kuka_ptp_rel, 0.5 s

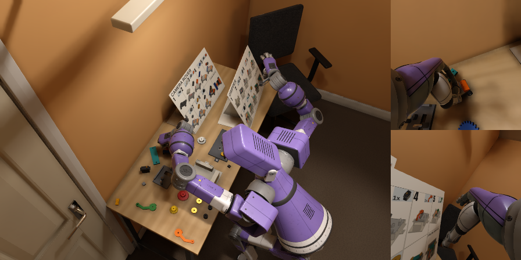R joints 17 71 57 120 26 -82 45, 447 -600 239, 42 -49 -77, 50 -58 64, 96, tips 15 -12 123, 21 106 124, 4 106 125, -13 107 122. L joints 140 13 -108 76 69 -81 96, 664 41 36, 0 1 -100, -87 -49 -1, 4, tips 17 -33 106, 18 -60 108, 7 -45 63, -10 -43 56. Torso joints 265. Base. Camera -19 699 1495, 34 -47 -82, -82 -57 -2

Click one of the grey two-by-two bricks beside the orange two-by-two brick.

L: PTP_REL {A1 -1.00, A2 -0.13, A3 -0.28, A4 -0.01, A5 -0.84, A6 0.49, A7 0.64}
L: GRIP(0.0)
